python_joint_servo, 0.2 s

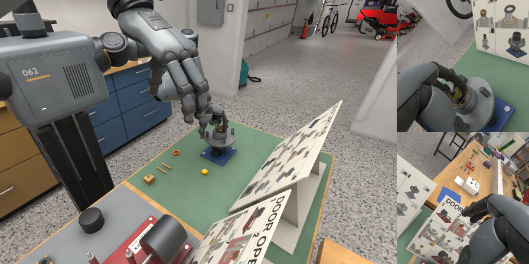R joints 99 39 -53 73 -114 95 -130, 612 22 404, 0 0 -100, 100 0 0, 96, tips 17 -13 122, 29 106 123, 6 107 125, -18 107 121. L joints 60 80 -70 131 55 -105 136, 502 302 135, 1 2 -100, -31 -95 -2, 51, tips 16 -2 123, 28 -94 125, 6 -44 75, -13 -40 66. Torso joints 682. Camera 843 -201 554, -52 64 -57, 78 63 0
right.servo_j([1.722, 0.675, -0.917, 1.268, -1.987, 1.655, -2.269])
right.gripper.move(0.096)
right.move_thumb(0.017, -0.013, 0.122)
right.move_index(0.029, 0.106, 0.123)
right.move_middle(0.006, 0.107, 0.125)
right.move_ring(-0.018, 0.107, 0.121)
left.servo_j([1.042, 1.392, -1.228, 2.284, 0.969, -1.840, 2.375])
left.gripper.move(0.051)
left.move_thumb(0.016, -0.002, 0.123)
left.move_index(0.028, -0.094, 0.125)
left.move_middle(0.006, -0.044, 0.075)
left.move_ring(-0.013, -0.040, 0.066)
torso.move(0.682)

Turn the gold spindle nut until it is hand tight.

right.servo_j([1.723, 0.678, -0.916, 1.276, -1.986, 1.658, -2.265])
left.servo_j([1.040, 1.385, -1.223, 2.324, 0.981, -1.871, 2.413])
left.gripper.move(0.049)
left.move_index(0.028, -0.091, 0.125)
